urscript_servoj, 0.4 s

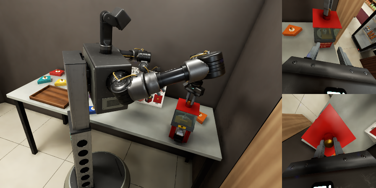R joints 120 26 -118 99 -72 24 -34, 542 -222 294, 0 0 -100, -25 97 0, 28. L joints 78 16 -73 136 -70 -42 -48, 419 -67 290, 39 -72 -57, -88 -48 0, 57. Torso joints 760. Base. Camera -173 -840 841, 42 74 -52, 90 -42 13
servoj([2.0882, 0.4461, -2.0645, 1.7230, -1.2494, 0.4225, -0.5966]) # right
rq_move(189) # right
servoj([1.3687, 0.2777, -1.2790, 2.3706, -1.2174, -0.7333, -0.8324]) # left
rq_move(122) # left
set_torso([0.760])
set_base([0.000, 0.000, 0.0000])

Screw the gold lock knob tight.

servoj([2.0875, 0.4423, -2.0675, 1.7205, -1.2449, 0.4187, 0.2747]) # right
rq_move(255) # right
servoj([1.3657, 0.2803, -1.2772, 2.3695, -1.2149, -0.7321, -0.8385]) # left
